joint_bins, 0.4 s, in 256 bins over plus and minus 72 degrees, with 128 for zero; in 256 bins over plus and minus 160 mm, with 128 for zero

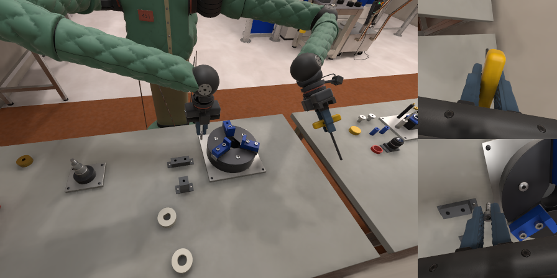R joints 101 11 -108 102 -83 72 -98, 661 168 135, 0 -1 -100, -12 99 -1, 12. L joints 61 81 -64 120 -146 69 131, 757 569 230, 73 34 -60, 69 -28 67, 17. Torso joints 681. Camera 1131 113 648, -64 12 -76, 11 99 6

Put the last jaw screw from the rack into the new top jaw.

131 117 134 127 133 131 138 0 128 128 128 128 128 128 128 0 127
